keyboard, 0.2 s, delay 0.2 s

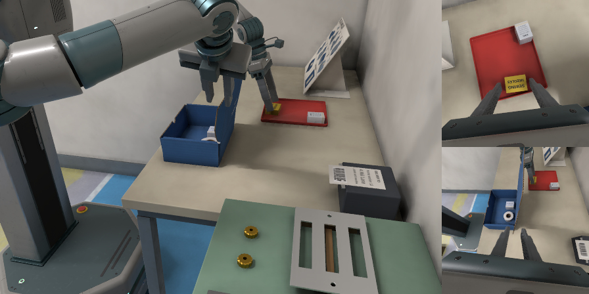R -6 302 748, 4 82 58, 96 14 -26, 31. L 176 497 1177, 32 94 -11, -32 0 -95, 78. Base. Camera 1313, 0 50 87, 100 1 0

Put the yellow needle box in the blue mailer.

-
